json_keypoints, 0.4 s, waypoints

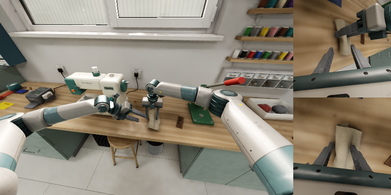R 647 31 22, 0 0 -100, 0 -100 0, 58. L 582 102 78, 32 -67 -67, 0 -71 71, 56. Base. Camera 142 12 587, 79 9 -61, 11 -99 0
{"right": {"points": [646.8, 31.3, 141.7, 646.4, 70.0, 21.7, 646.7, -7.8, 21.8]}, "left": {"points": [544.0, 182.6, 158.7, 582.2, 75.1, 105.5, 582.1, 129.0, 51.3]}, "base": [0.0, 0.0, 0.000]}

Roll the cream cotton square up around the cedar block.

{"right": {"points": [646.9, 30.1, 140.7, 646.4, 53.4, 20.9, 646.6, 8.0, 20.6]}, "left": {"points": [544.0, 182.4, 158.6, 582.1, 74.9, 105.2, 582.0, 128.9, 51.1]}, "base": [0.0, -0.1, 0.000]}
